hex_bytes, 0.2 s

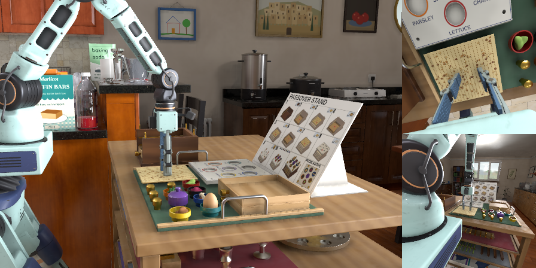R -111 331 1274, 0 100 0, 26 0 -97, 50. Base. Camera 376, 0 17 98, 100 -1 0

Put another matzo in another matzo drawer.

77D7977F5800800800A32800800800
